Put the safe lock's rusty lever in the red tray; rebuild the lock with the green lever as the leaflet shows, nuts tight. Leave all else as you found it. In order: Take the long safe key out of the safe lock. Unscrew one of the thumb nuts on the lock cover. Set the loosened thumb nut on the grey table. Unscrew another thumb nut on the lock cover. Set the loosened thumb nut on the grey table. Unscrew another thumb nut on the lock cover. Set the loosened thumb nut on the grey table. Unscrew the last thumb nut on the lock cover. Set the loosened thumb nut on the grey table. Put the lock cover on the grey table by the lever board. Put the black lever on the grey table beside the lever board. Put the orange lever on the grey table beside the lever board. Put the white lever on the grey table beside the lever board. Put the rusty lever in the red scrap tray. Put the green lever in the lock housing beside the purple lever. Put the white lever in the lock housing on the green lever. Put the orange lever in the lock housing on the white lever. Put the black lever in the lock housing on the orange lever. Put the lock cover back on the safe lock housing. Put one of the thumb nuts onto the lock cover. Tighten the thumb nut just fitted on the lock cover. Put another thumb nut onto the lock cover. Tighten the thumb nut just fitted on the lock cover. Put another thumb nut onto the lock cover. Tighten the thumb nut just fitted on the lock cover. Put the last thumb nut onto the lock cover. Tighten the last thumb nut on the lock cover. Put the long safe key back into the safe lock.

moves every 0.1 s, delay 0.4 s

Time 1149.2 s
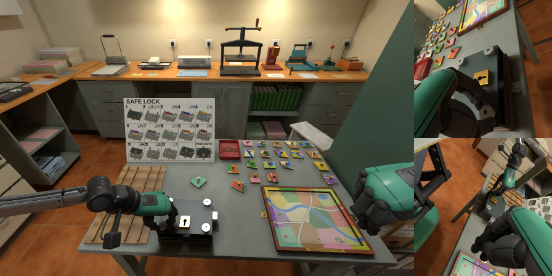C537 R573579289500600500400500508000t515559618i523545624m505541620r490542559l479541553e617577226 L467629315499600501404499473016t516469625i523439625m506438626r490458556l478459551e380548266 E506534

L501500501499537500500
L501500501499537501500
L501500501500538501500e523504526
L501500501500538501500e525502526
L501499501499538501500e526502525
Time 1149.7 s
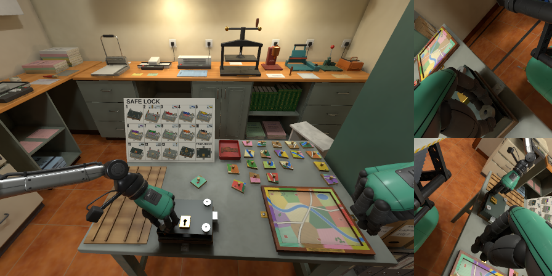C537 R573579289500600500400500508000t515559618i523545624m505541620r490542559l479541553e617577226 L467629315500600501408500539016t516469624i523439625m506438626r490457556l478458551e387552276 E506534

L501499501499538501500e526503523
L501500501500537501500t497488497e525503521
L501500501500537500500e525501519
L501500501500538501500e525498518
L502499500500538501500e525495517
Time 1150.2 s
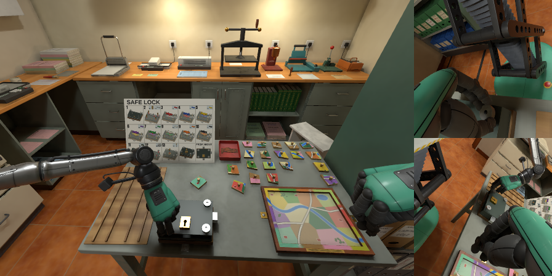C537 R573579289500600500400500508000t515559618i523545624m505541620r490542559l479541553e617578226 L467630315500600501454499589016t516469624i523439625m506438626r490457556l478458551e399554288 E506534

L502500500500538501500e523495515
L502500500500537501500e521496512
L501500500500537501500e518497510
L501499500500538501500e516496509
L502500499500538501500e514496508
